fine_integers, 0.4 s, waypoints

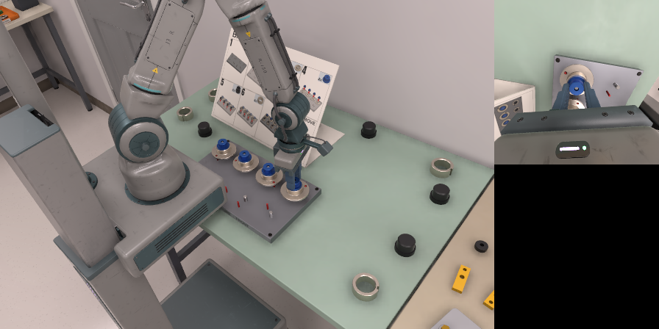R 313 -228 74, 0 2 -100, -97 -26 0, 28. Base. Camera -252 -729 850, 47 56 -68, 68 -72 -12
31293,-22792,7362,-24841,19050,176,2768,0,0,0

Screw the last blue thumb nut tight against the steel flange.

31373,-22870,7366,-13113,28571,145,68,7,-3,-4
